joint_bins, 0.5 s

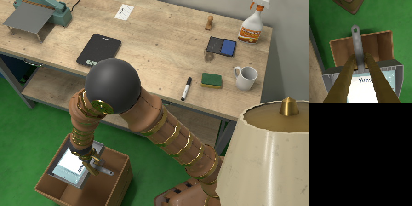R joints -46 36 126 -2 19 7, 482 469 646, 0 -2 -100, -66 75 -1, 17. Camera -21 390 1979, 47 -23 -86, -43 -90 0

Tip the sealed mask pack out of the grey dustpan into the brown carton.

129 170 106 134 138 116 1
